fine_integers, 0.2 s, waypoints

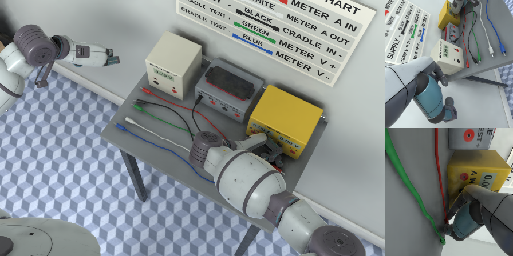R 676 -224 15, -7 -85 -53, 99 -12 5, 3, tips 21 41 153, 24 75 154, 9 54 89. L 678 395 141, 43 24 -87, -49 87 0, 19, tips 24 -30 133, 26 -85 135, 9 -54 93. Base. Camera 156 -221 1290, 36 20 -91, 49 -87 0
67572,-22359,1519,17236,14876,-9024,337,2089,4096,15255,2381,7499,15449,908,5447,8889,67828,39533,14099,-6686,25485,1789,1914,2404,-3026,13328,2558,-8515,13470,882,-5444,9301,0,0,0

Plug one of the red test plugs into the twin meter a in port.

67506,-22382,1160,17182,14939,-8982,0,2167,4613,15152,2475,6909,15350,833,5443,8658,67795,39516,14059,-6686,25489,1790,1934,2395,-3018,13328,2561,-8522,13465,883,-5446,9315,6,5,2
